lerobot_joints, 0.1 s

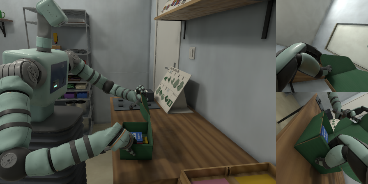R joints 20 45 -11 103 107 -74 -50, 476 -220 835, 33 21 -92, 10 96 25, 4, tips 11 31 104, 14 46 104, 4 49 104. L joints 50 33 -47 81 -11 57 21, 519 -26 1015, 31 -95 -8, 29 18 -94, 22, tips 18 -26 103, 16 -64 105, 4 -59 105. Torso joints 229. Camera 490 -896 1276, 0 96 -27, 100 1 2
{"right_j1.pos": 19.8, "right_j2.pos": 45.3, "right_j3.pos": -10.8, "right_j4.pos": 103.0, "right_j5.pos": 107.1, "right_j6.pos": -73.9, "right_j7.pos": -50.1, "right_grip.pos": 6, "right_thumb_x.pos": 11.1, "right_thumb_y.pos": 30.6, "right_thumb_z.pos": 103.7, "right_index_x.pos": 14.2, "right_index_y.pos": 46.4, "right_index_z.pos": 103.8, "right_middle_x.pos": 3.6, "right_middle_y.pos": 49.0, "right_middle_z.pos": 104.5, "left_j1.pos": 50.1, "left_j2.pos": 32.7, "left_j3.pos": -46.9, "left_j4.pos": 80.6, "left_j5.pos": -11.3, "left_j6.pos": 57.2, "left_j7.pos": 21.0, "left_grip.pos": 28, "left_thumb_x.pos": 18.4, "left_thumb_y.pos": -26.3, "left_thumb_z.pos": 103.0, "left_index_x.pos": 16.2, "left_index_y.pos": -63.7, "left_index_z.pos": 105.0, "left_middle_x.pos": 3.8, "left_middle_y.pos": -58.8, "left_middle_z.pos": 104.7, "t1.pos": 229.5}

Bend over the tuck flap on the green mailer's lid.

{"right_j1.pos": 19.8, "right_j2.pos": 45.1, "right_j3.pos": -10.8, "right_j4.pos": 102.8, "right_j5.pos": 107.1, "right_j6.pos": -73.7, "right_j7.pos": -50.2, "right_grip.pos": 0, "right_thumb_x.pos": 21.0, "right_thumb_y.pos": 56.8, "right_thumb_z.pos": 90.7, "right_index_x.pos": 16.3, "right_index_y.pos": 32.1, "right_index_z.pos": 97.4, "right_middle_x.pos": 4.1, "right_middle_y.pos": 37.9, "right_middle_z.pos": 99.0, "left_j1.pos": 51.9, "left_j2.pos": 32.7, "left_j3.pos": -47.8, "left_j4.pos": 78.5, "left_j5.pos": -14.9, "left_j6.pos": 60.5, "left_j7.pos": 18.0, "left_grip.pos": 35, "left_thumb_x.pos": 13.5, "left_thumb_y.pos": -21.0, "left_thumb_z.pos": 103.8, "left_index_x.pos": 17.2, "left_index_y.pos": -61.0, "left_index_z.pos": 104.7, "left_middle_x.pos": 3.7, "left_middle_y.pos": -60.7, "left_middle_z.pos": 104.3, "t1.pos": 229.2}
